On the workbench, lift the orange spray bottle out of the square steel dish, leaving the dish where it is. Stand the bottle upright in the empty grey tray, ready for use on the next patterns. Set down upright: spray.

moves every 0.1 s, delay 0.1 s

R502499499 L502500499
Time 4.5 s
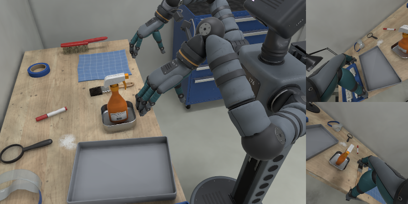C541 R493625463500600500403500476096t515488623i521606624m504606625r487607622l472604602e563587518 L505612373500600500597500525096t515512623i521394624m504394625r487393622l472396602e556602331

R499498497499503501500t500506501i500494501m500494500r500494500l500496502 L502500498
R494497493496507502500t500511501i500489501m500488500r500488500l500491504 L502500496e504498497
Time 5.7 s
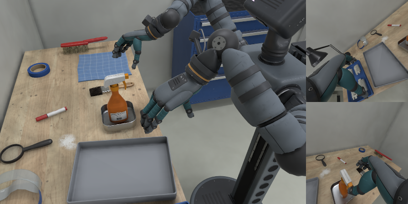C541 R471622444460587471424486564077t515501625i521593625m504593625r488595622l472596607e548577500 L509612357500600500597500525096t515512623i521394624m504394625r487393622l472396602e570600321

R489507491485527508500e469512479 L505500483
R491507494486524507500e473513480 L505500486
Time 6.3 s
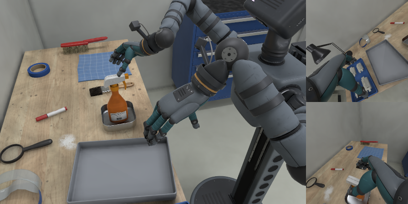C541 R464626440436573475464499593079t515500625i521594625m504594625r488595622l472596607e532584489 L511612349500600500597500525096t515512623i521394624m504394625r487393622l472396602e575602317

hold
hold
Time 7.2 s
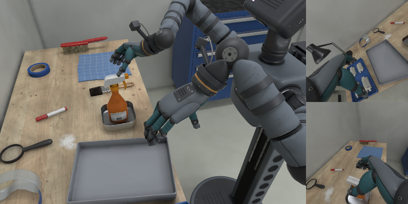C541 R465626440435572476465500594079t515500625i521594625m504594625r488595622l472596607e531585489 L511612349500600500597500525096t515512623i521394624m504394625r487393622l472396602e575602317

R501501500t500499500i500499500m500499500l500497501
R499506499t500505500i500494500m500494500r500494500l501486503
R497512498t500511500i500488500m500488500r500489500l501482502
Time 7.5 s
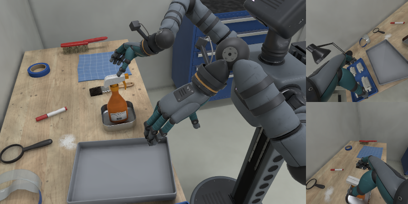C541 R465626440435572476465500594079t515499625i521594625m504594625r488595622l472595607e531585489 L511612349500600500597500525096t515512623i521394624m504394625r487393622l472396602e575602317

R494519496i500488500m500488500r500488500l500484501e489512494
R491523496t500510500i500488500m500488500r500488500l500488500e485519495
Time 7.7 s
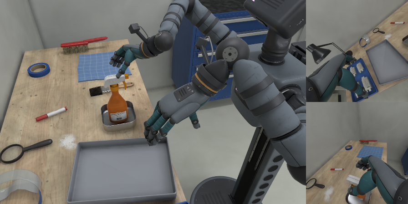C541 R464628440435572476465500594068t515504625i521588625m504588625r488589622l473583609e530586488 L511612349500600500597500525096t515512623i521394624m504394625r487393622l472396602e575602317

R490522496t500510500i500488500m500488500r500488500l500488500e486518495
R492517497t500510500i500488500m500488500r500488500l500488500
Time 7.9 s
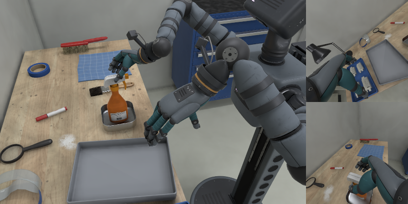C541 R462632439435572476465500594057t515509625i521582625m504581625r488583622l472576609e527590487 L511612348500600500597500525096t515512623i521394624m504394625r487393622l472396602e575602317

R497509499t500510500i500488500m500488500r500488500l500495500
R500503501t500511500i500488500m500488500r500488500l500495500
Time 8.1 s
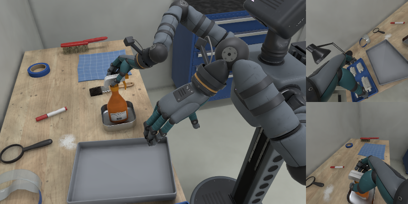C541 R459638437435572476465500594040t515517625i521572625m504572625r488573622l472566609e524592485 L511612349500600500597500525096t515512623i521394624m504394625r487393622l472396602e575602317

Rt500512500i500494500m500494500r500494500
Rt500512500i500501500m500495500r500494500
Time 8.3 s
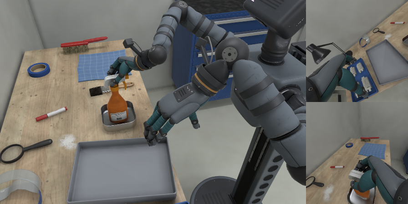C541 R459639437435572476465500594027t515523625i521565626m504564626r488566622l472564609e524593485 L511612349500600500597500525096t515512623i521394624m504394625r487393622l472396602e575602317

Rt501509497i500495498m500498498r500495500l500498500 L501500501
Rt502521492i499485495m500493496l500498500
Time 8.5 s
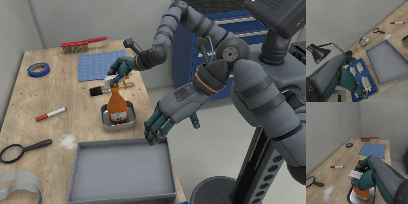C541 R459639438435572476465500594021t515528625i521565626m504563626r488562622l472562609e524593485 L511612349500600500597500525096t515512623i521394624m504394625r487393622l472396602e575602317

R501498500t503527488i499480493m500489495r500495498
R501492500t503530487i499481493r501494498
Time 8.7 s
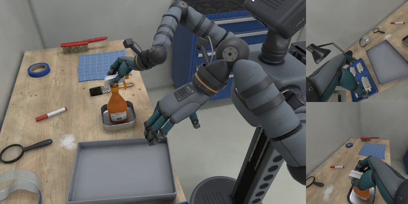C541 R459639438435572476465500594019t515528624i521563625m504563625r487560622l472560609e524593485 L511612349500600500597500525096t515512623i521394624m504394625r487393622l472396602e575602317

R502484500t504533485i499480492m501490495r501493497
R502473500t504536484i499477491m501487495r501494498l500498500
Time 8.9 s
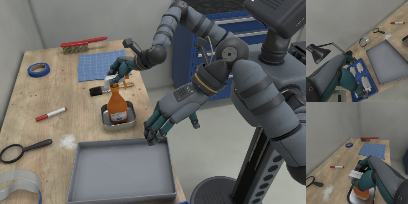C541 R459638438436573476465500594018t515529624i521562625m503562625r487560622l472560609e524592485 L511612349500600500597500525096t515512623i521394624m504394625r487393622l472396602e575602317

R503466501t504535485l500497500
R503466501t504534485r500495498e504493500
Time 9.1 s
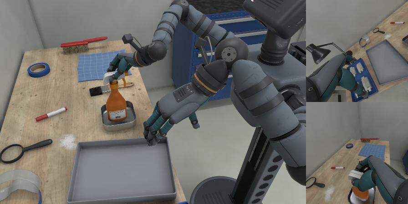C541 R459633437435572476465500594018t515529624i520562625m504562625r488559622l472559609e526590485 L511612349500600500597500525096t515512623i521394624m504394625r487393622l472396602e575602317

R502473500t503533486i501479492m501489495r500496499e501498499
R501486501t503530488i501481493m501490496
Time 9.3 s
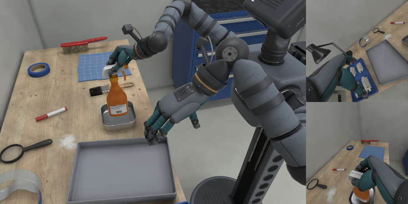C541 R459626437435572476465500594018t515529624i519562625m503561625r487558621l472557609e527588486 L511612349500600500597500525096t515512623i521394624m504394625r487393622l472396602e575602317

R501495501t502527490i501482494m501491496r501497499
Rt502526491i500484494
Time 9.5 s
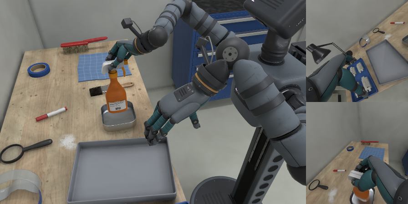C541 R459622437435572476465500594018t515528624i520562625m503561625r487558622l472557609e527588486 L511612349500600500597500525096t515512623i521394624m504394625r487393622l472396602e575602317

Rt502524492i500485495m501492497
R503498500500499500500t501522493i499486495
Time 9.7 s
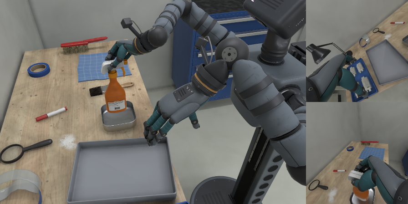C541 R459622437435572476465500594018t515528624i521562626m504561626r487558622l472557609e527588486 L511612349500600500597500525096t515512623i521394624m504394625r487393622l472396602e575602317

R505498495500495500500t501521493i499487496m501493497r500497499
R508498489500490500500
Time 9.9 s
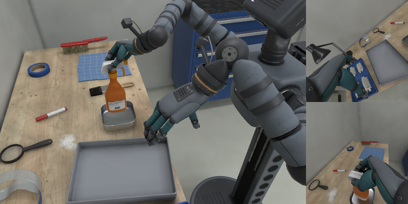C541 R459622437435572476465500594018t515528624i521562626m504561626r487558622l472557609e527588486 L511612349500600500597500525096t515512623i521394624m504394625r487393622l472396602e575602317

R513498481500483500500i500488496
R517498473500476500500
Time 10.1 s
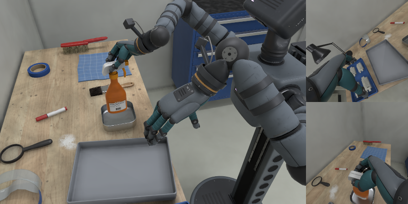C541 R461622435437572471458500591019t514527624i521561626m504561626r487559622l472557609e528588487 L511612349500600500597500525096t515512623i521394624m504394625r487393622l472396602e575602317

R520498467499472500500
R521498464499469500500
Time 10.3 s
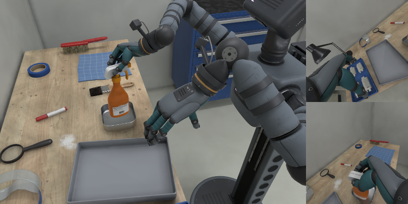C541 R464622428443572460442500582019t514527624i521561626m504561626r487559622l472557609e529588489 L511612349500600500597500525096t515512623i521394624m504394625r487393622l472396602e575602317

R521498464500468500500t503523493i499487496
R521499464500469500500e497511507
